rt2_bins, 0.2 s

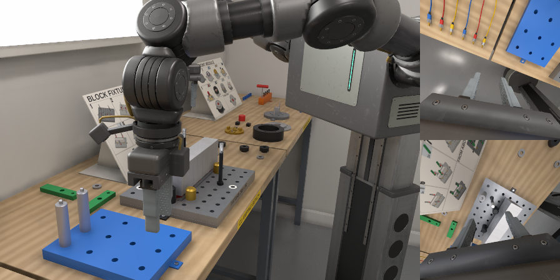R 411 -331 243, 0 0 -100, -99 12 0, 66. L 673 252 212, 0 0 -100, -63 -78 0, 42. Base. Camera 832 762 514, -41 -86 -32, -91 42 3

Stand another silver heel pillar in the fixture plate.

0 128 128 128 128 128 128 102 128 128 128 128 128 128 157 154 127 105
